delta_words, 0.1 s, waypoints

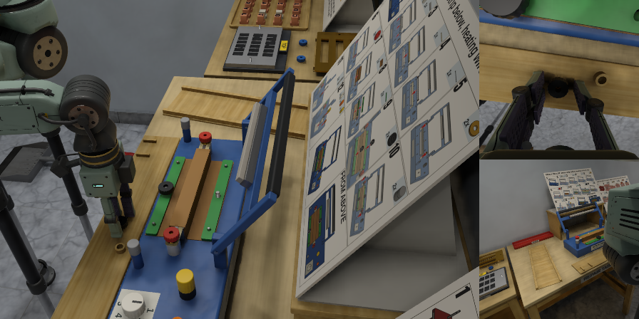R -241 631 596, 0 100 0, -1 0 -100, 39. Base. Camera 660, -2 64 77, 100 4 0

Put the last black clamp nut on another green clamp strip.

R right 0 ccw 1 close 17 B500501500
